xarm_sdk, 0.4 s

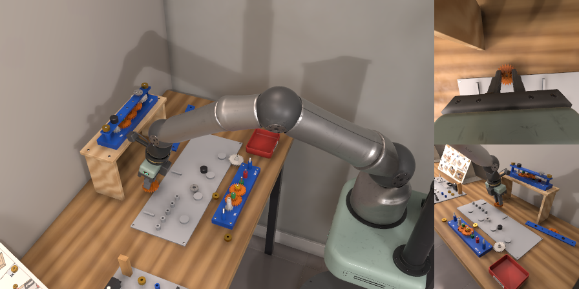R 683 152 43, 30 1 -95, 2 -100 -1, 22. Camera 122 903 1025, 30 -67 -67, -92 -39 -2
arm.set_servo_cartesian([682.7, 151.7, 42.7, -179.5, -17.5, 1.0])
arm.set_gripper_position(173)

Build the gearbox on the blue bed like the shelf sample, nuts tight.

arm.set_servo_cartesian([585.8, 104.6, 65.9, -179.9, -15.4, -20.9])
arm.set_gripper_position(0)
